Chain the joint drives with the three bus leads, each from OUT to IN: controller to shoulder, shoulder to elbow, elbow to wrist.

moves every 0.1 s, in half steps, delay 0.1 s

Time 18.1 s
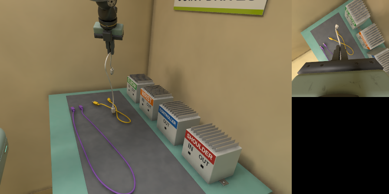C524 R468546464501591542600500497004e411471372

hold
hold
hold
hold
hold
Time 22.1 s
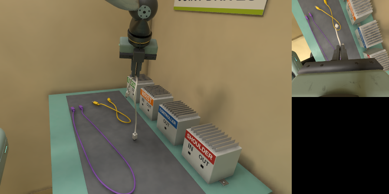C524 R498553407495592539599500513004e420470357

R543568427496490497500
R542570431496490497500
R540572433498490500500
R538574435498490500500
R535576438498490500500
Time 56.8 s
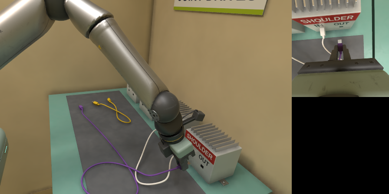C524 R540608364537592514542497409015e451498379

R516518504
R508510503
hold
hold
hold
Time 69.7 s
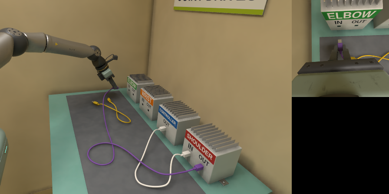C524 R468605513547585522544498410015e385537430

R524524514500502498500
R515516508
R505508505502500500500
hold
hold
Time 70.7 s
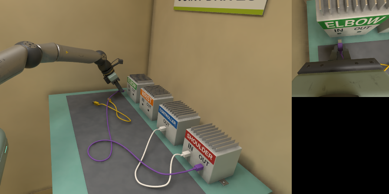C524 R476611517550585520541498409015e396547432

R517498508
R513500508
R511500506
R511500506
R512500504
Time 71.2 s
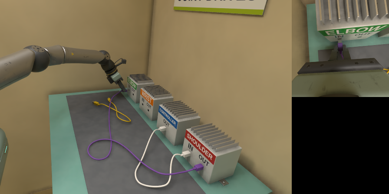C524 R480611519550585520541497409015e403550431

R511500506
R515500506
R519500509
R519502509
R521502509
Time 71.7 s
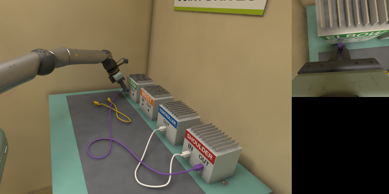C524 R482611520549585519540497409015e409552430

R517502506
hold
R510500503
R504500501
R500500498
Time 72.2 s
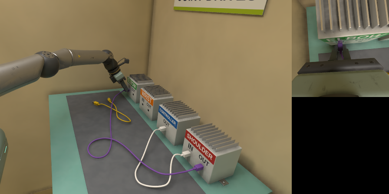C524 R483611520549585519541497409015e411553430

R498500498
R498500498
hold
hold
R499500496500502500513
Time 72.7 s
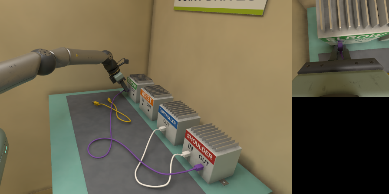C524 R483611520550584520541498409015e408552430

hold
R498500500
hold
R494492497
R483476490
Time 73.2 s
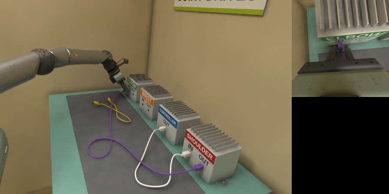C524 R482611520550584520540498409028e407552431

R474466482499494504500
R471466474501484508500e444432498
R476474468502472514500e461418488
R478484471501458520500e499414480
R484492473501452522500
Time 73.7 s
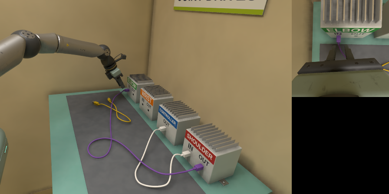C524 R476603514539588528555503416028e396536430

R485494476501450522500
R485492478501448522500
R489494476501446520500
R489498476501446520500
R487500476503448519500
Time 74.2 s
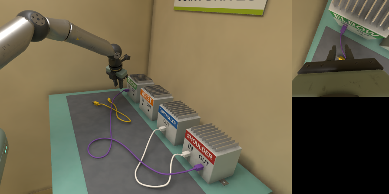C524 R472602507503592540586518452028e409519422

R490500474503446519500
R488500474503446519500e558520488
R490504472503448519500
R486504474503448519500
R488506472505450519500
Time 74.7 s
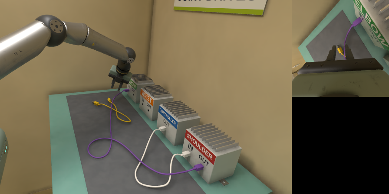C524 R468602500468588536594534499028e425521417

R486510474506456517500
R485514478504466515500
R484520486503478510500
R487522492501488506500
R490520501
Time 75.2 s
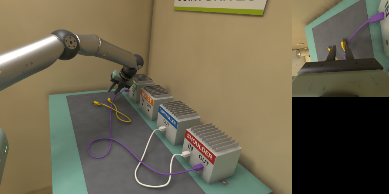C524 R464606495447581526584545530028e436531416

R493516503
hold
hold
hold
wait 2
R499516504500500500492
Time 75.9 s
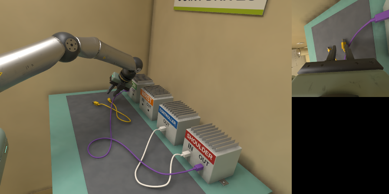C524 R463608495446580526583546531028e436533416

R499532506
R499536506502502498500
R499530504
R498522502500500500500
R500520500
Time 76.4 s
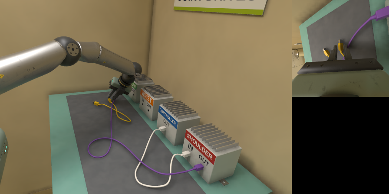C524 R463615496447581527584545531020e437537417

R498512500
R494510497
R492512497
R490512497
hold
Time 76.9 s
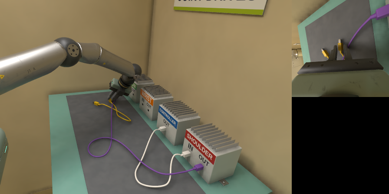C524 R463616496448581527584544531020e437538417

R490512497498500502494
hold
R492510499498500500500
R488512498504500488500e469468508
R486514496510500473500e448436509
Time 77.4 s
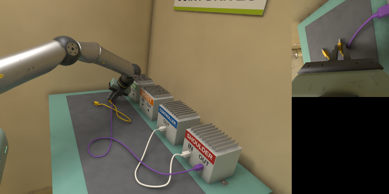C524 R462617496449581528585543531015e436537417

R484516496511500467500e441432506
R484520496508498469492
R486518496505498480492
R490520497501500494494
R494522497498500502489
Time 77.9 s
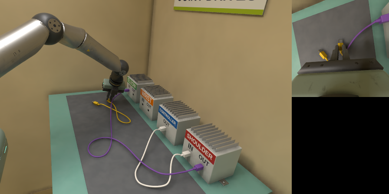C524 R460616495470588536592517534011e423520418

R494520497
R496514499
R498504500
R498498500
R500486500
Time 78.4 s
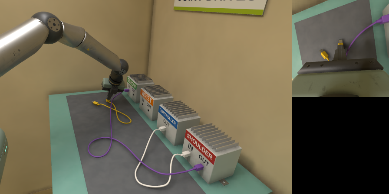C524 R459615495469588535592519534000e423519417

hold
hold
hold
hold
hold
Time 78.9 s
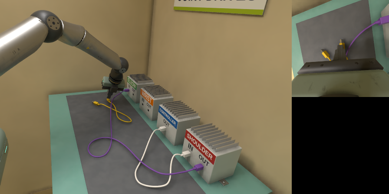C524 R459613495469589535592519534000e423518417

R500496500500500500520
R500492500500500502500
R506496503494500513500
R512504504490500525500
R510510503488500529500
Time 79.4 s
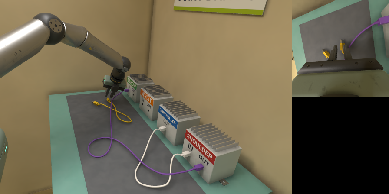C524 R460612495463587532591526533020e424520417

R504508503490500527500
R502512502493500521500
R502516502496500514500
R500518502497500506500
R500518500
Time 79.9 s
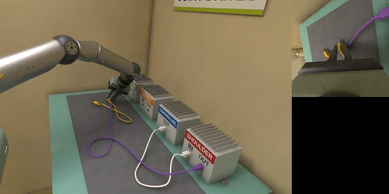C524 R461615496447581526584545531020e435536418

R496512497
R494508497
hold
R496506499500500500492
R496506499
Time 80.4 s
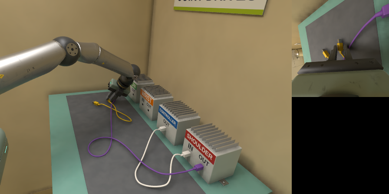C524 R461617496447581526584545530020e436537418

R496508499500500498500
R492510497504500486500
R488512496510500473500
R486514496513498465500e439430505
R490516497511498467490
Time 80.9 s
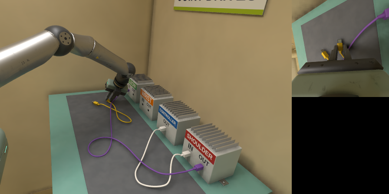C524 R459617495458585531589532533017e431529418

R496510497505500479492
R498506498501500492492
R500504498500500498492
R500504498500500500493
R500494498
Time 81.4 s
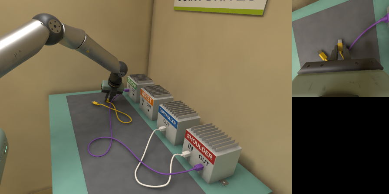C524 R458618495469589535592519534015e423520418

R500484498
R500474500
R500474500
R500484500
hold
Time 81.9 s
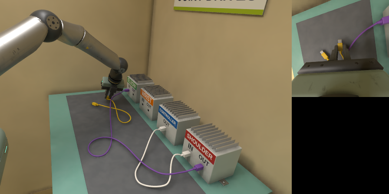C524 R459613495469589534592519534015e422518417

hold
hold
hold
R502482500500506500500
R504464501500512498500
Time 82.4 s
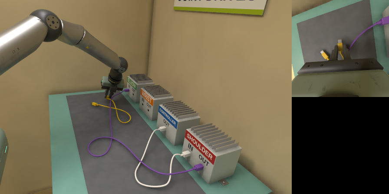C524 R459613495469589534592519533015e422517417

R508460501501526496500
R514468504499542494500
R520476505499552492500e452468495
R521482505499556490500e445476500
R523488505499558490500e447486507
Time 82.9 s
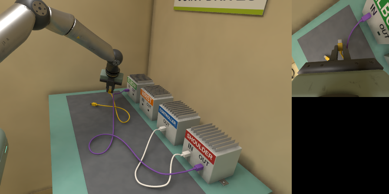C524 R462604496484590541599515505015e415509415

R525494506497556492500e448500513
R525500506495556491500e447514519
R525502506495556491500e444526524
R525504508495556491500e443540530
R525508508495558493500e447554535
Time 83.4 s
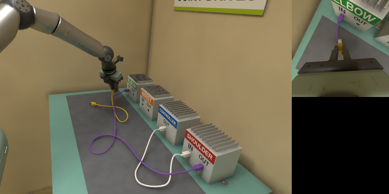C524 R469603497517591538585506448015e400510419

R525510508495558493500e455566534
R525512508493556493500e469574532
R523514509493548495500e488572529
R521516509496536497500e503560521
R523520507498524498500
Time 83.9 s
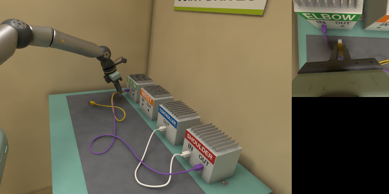C524 R476606499536591519550498414015e391527428

R525522510498514500500
R521520509500506500500
R515516506
R506508503
hold
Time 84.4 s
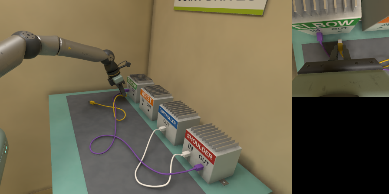C524 R481611501538591515542497409015e396537430

R500500500
hold
hold
R508498501500502502500
R516496504
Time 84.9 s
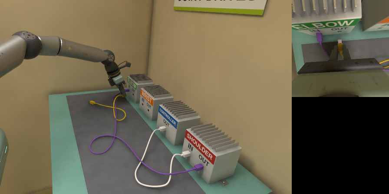C524 R481611501538591515542497409015e396537430

R519498507
R517500508
R517500508
R515500506
R511500506
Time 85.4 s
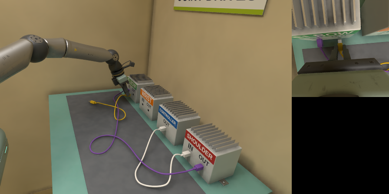C524 R486610503538592514541497409015e402540430

R509500505
R511500506
R513500506
R515500506
R517500508
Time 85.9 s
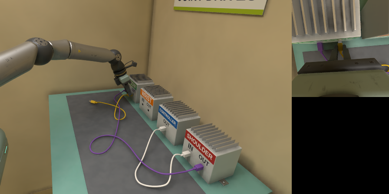C524 R489611504537592514541497409015e407542430

R519500509
R519500509
R515500508
hold
R508500503503500496500
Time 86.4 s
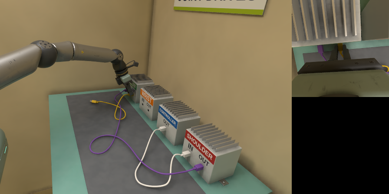C524 R490610505536592513541497409015e411544429

R504500501
R500500500
R496500497
hold
hold
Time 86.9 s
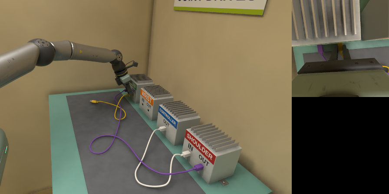C524 R490611505538591515541497409015e408542429

R500500500500500500500
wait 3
R500500500500500500513
hold
R498498500
R489486494
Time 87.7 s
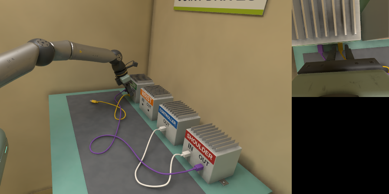C524 R490611505538591515542497409028e408542429

R475468490498500502500
R462460486500490502500
R454466481502476502500
R454476479506460503500
R462486482505448505500
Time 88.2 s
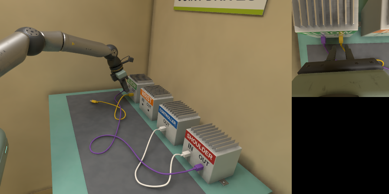C524 R482603502536592518549498413028e399531428

R470492486505442507500e515428468
R471494488505442507500
R473496488505442509500
R473496488505440509500
R475496488503440508500
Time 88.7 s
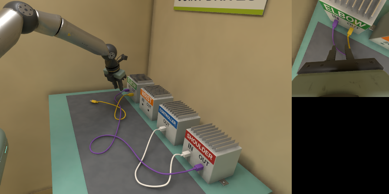C524 R473601498515592537586506450028e403512420

R473498490503442510500e549490483
R473500488501442510500
R473500488501440510500
R475500488499440510500
R475502488499442510500
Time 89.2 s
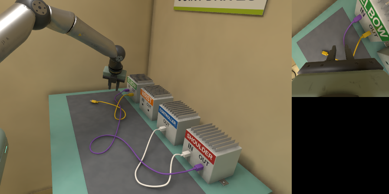C524 R465600495485591539599515504028e416509414

R473502488497442510500
R473502488497442508500
R473504490495442507500e522548513
R473504490495442507500e520558519
R471506490493442507500e518562519
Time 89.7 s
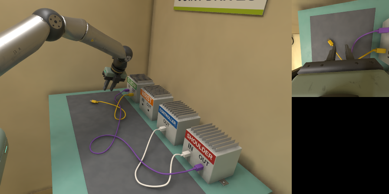C524 R458601492460589521580523555028e426518416

R471504490493442507500e516566518
R469508490493446505500
R467512489493454505500
R465514491495466503500
R467518493496478501500
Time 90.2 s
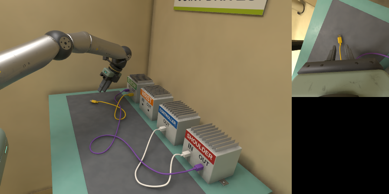C524 R450603489452587492541531586028e429534421

R472518496498488502500
R484518500
R492510501
hold
hold
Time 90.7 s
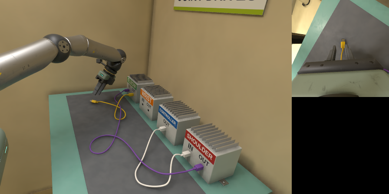C524 R444607489452586485531533589028e426536422

hold
hold
R498516502500504498495
R496532501500508498500
R494536501500506500500
R496532501500504500500
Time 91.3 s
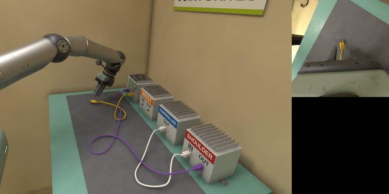C524 R443609489452587486533533589023e425536423

R496528497
R497524493
R499516496
R498510498
hold
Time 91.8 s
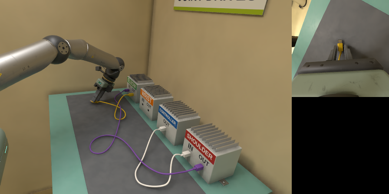C524 R442617488452587487536533588023e425538423

hold
R502500500500500500492
hold
R500502500500500500497
hold
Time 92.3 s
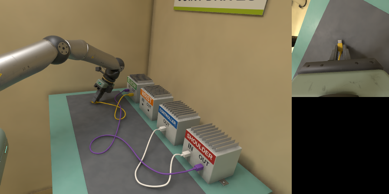C524 R442618488452587487535533588016e425538423

R500504498502500498500
R498506498515500494496
R497508495526500490490e471426490
R497506495517500492500
R499504496
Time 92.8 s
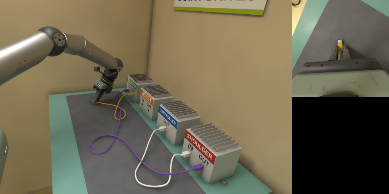C524 R442618488455590497537521591015e422528422

hold
R498502498
R498492498
R498482498
R500474500
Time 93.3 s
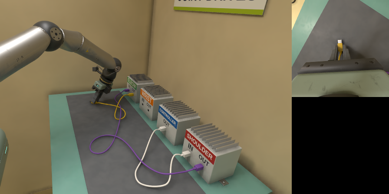C524 R442618487456590499537519591015e421526421

R502474500
R500484500
R500494500
hold
hold
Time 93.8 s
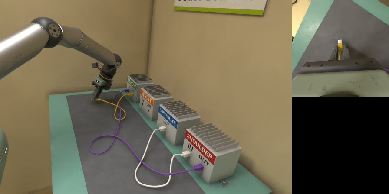C524 R442613487456590498537519591015e420523420

R504480499502502500500
R510460497502508500500
R523452491502522498500
R536460485502538498500
R543474482502550498500e497450475
